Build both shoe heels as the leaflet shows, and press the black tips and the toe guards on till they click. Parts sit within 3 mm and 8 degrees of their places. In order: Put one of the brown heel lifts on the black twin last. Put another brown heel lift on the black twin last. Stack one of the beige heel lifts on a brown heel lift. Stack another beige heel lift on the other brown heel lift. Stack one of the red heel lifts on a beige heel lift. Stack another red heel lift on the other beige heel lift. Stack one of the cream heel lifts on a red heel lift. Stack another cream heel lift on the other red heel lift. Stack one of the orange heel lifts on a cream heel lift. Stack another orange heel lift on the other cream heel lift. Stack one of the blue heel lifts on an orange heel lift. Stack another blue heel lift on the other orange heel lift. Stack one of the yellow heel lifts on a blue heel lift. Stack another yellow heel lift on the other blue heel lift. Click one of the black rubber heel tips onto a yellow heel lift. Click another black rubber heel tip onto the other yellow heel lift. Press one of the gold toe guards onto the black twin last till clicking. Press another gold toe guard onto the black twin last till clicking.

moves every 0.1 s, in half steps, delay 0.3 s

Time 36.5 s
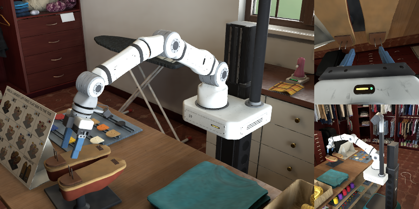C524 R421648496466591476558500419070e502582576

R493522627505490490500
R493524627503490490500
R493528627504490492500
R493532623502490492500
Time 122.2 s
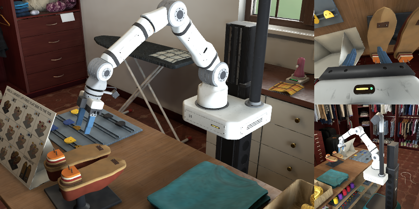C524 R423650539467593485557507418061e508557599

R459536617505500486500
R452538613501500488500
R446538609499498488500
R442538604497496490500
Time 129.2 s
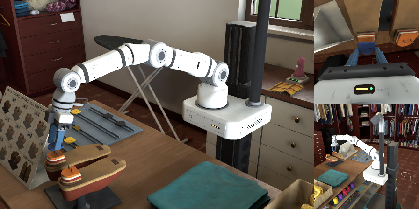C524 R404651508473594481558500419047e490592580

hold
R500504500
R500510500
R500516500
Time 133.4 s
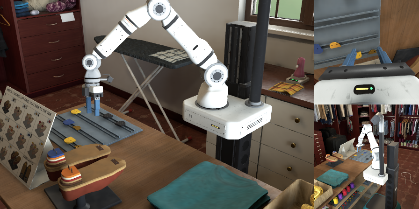C524 R418669609496597475563483424061e495556631

R403540582499500522500
R402540574499498522500
R406538568501498522500
R419532553501498518500
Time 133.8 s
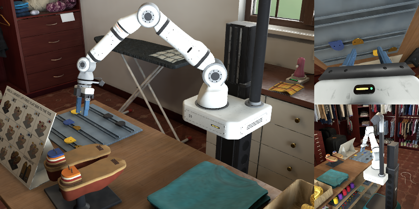C524 R399678627483594471565489425061e485566641

R440524536503498514500
R465514518503500510500
R486504505
hold
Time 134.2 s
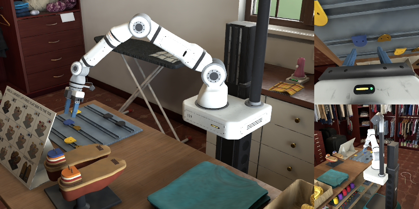C524 R382685640472591471567497426061e475578649

R500498500
hold
R500508500
R500520498
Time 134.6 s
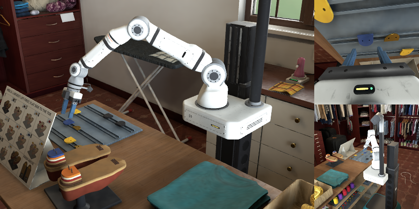C524 R379686642469591472567500426061e473581650

R500532498500498500500
R498534500
R500530500
R500520500
R502512500
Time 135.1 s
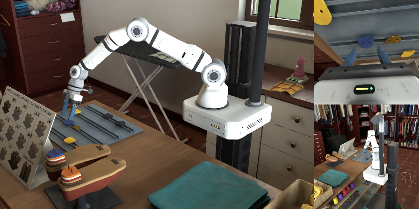C524 R378690642469591472567500426061e472584650

hold
R500502500
R500500500
hold
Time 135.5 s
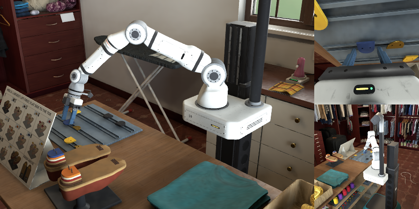C524 R378695642469591472567500426061e471586650

R500498500498500500460
R500498500498500500460
R500500500500500500460
R500500500500500500460
R500500500500500500460
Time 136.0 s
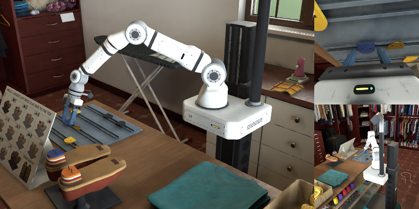C524 R378695642469591472567500426061e470587650

R500500500500500500490
R502488498500500500490
R506466494500500500490
R515438479500498502500
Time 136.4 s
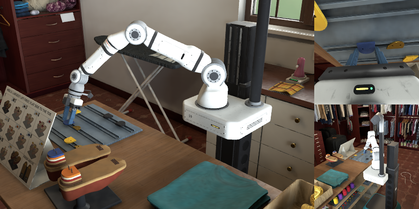C524 R378695642469591471567500426047e470587650

R530416456500494504500
R544412431500492502500
R555420415500492496500
R559434404500494492500
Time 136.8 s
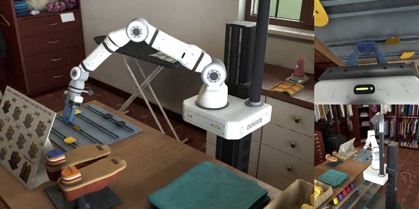C524 R380689640468590471568500426047e473582649

R560444398499494490500
R562452394499494488500
R560456390501496486500
R558462388501496486500
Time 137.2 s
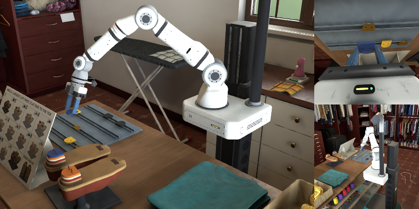C524 R390672624471591470571500430047e484567641

R553466385503498488500
R551468385503498490500
R547470383505498490500
R543474381506500492500
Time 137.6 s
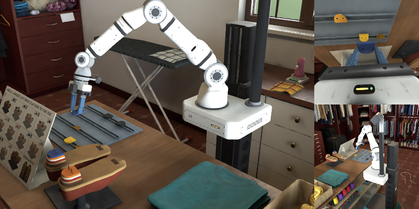C524 R403663601480593470573494432047e492559630

R541478379508502494500
R537480378508502496500
R533480378508502496500
R527482376506504500500
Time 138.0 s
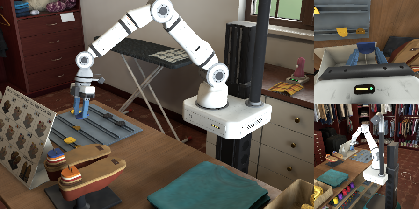C524 R413657577487595473573491432047e497557619

R525486374506506502500
R521486373504506504500
R517488373502508506500
R511490371501508510500
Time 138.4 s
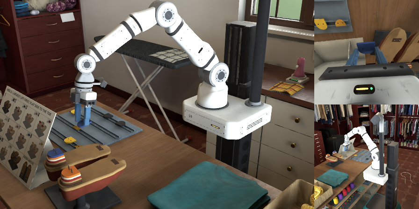C524 R420653551488597479571493430047e500560606

R508492369499510512500
R504494370497510512500
R500496368493510512500
R497498372489508515500
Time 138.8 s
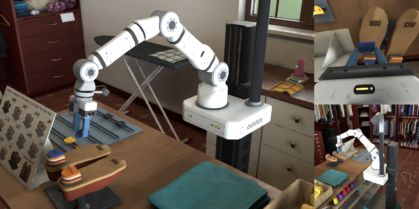C524 R423650525484597483568498426047e501567592

R493502378487508515500
R492504400487508515500
R494508428491506511500
R496504460492504506500
